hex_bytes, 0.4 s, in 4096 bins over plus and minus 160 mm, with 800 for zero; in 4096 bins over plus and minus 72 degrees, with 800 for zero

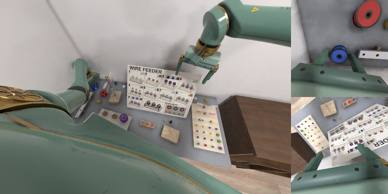R 202 317 314, 0 100 0, -89 0 45, 110. L -417 622 504, 0 100 0, -36 0 -93, 66. Base. Head 27 57. Camera 641, 0 84 54, 100 0 0

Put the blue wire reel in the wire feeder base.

8008008008008008000008027FC81D800800800675800800800800800
